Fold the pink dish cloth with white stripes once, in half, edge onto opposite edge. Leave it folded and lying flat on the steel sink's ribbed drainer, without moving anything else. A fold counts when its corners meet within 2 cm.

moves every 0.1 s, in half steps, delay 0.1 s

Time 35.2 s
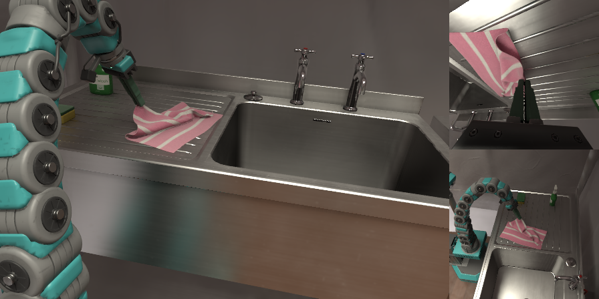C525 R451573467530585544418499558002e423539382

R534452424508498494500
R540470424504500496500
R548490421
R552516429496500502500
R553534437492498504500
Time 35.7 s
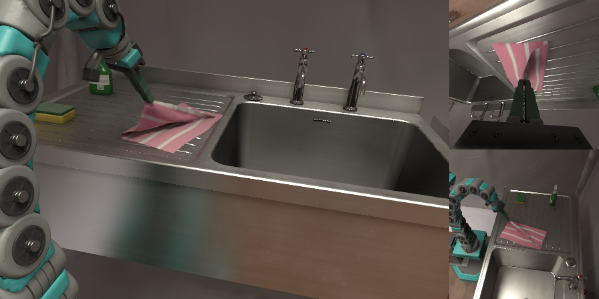C525 R461567449532582548417499556002e425537365

R552550457488498507500
R545560472486500507500
R533552484488500505500
R520536491492500504500
R510520495
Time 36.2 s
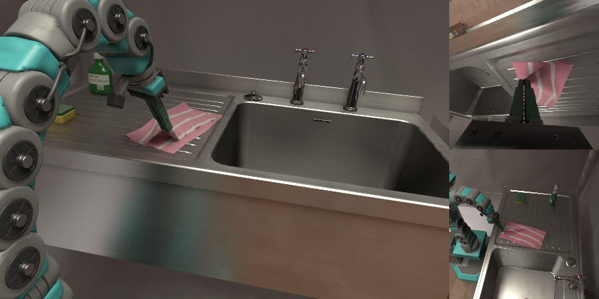C525 R472581439526588540417500555002e435539357

hold
hold
hold
hold
R502500500
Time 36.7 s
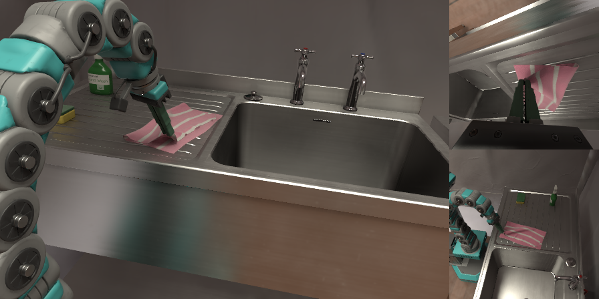C525 R472582439526588540417500555002e435539357

hold
R502502502
hold
hold
R502498500
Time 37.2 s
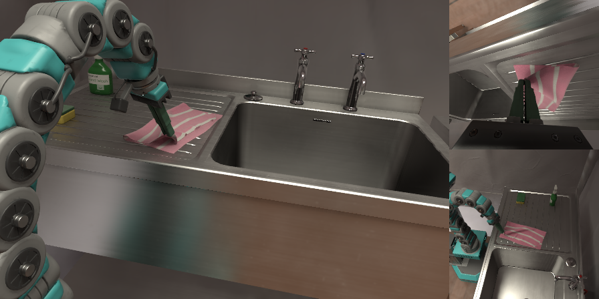C525 R472583439526588540417500555002e435539357

hold
R504506498498502500500
R506516494498506502500
R506524494496508502500
R506526494496510502500
